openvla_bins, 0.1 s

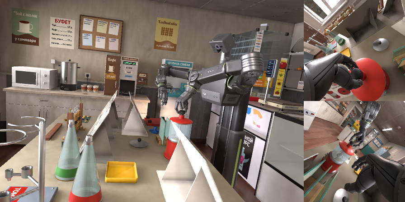R 78 17 1360, -12 99 -10, 17 -8 -98, 44, tips 13 10 104, 20 67 105, 5 67 105, -8 34 56, -18 33 50. L 171 59 1153, 8 96 25, 92 -17 34, 28, tips 12 -18 104, 21 -58 105, 5 -58 105, -8 -34 48, -18 -34 43. Base. Camera 508, 11 -98 -17

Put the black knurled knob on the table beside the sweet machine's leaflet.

128 128 128 128 128 128 139 128 128 128 128 128 128 128 128 128 128 128 128 128 128 128 128 128 128 133 87 121 41 128 128 128 128 128 128 128 128 128 128 128 128 128 128 128 128 128 128
